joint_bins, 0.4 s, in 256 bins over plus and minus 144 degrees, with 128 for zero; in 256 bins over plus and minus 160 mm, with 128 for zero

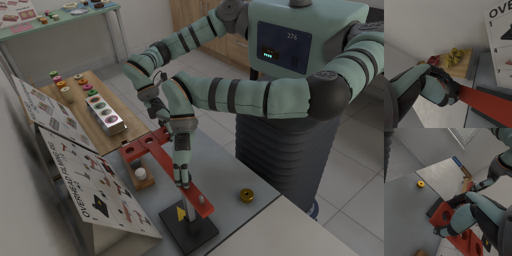R joints 57 44 -38 96 115 -92 -4, 486 -101 230, 0 1 -100, 13 99 1, 51, tips 13 8 105, 19 71 106, 5 71 105. L joints 94 31 -79 78 106 -125 158, 572 89 259, 0 0 -100, -64 -77 0, 29, tips 13 -19 104, 20 -61 105, 5 -61 104. Torso joints 305. Base. Camera 796 450 761, -45 -62 -64, -76 65 -9

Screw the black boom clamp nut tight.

128 128 128 128 128 128 128 113 128 128 128 128 128 128 128 128 128 122 134 135 138 114 139 105 45 128 126 128 127 131 128 128 130 128 128 128 128 128
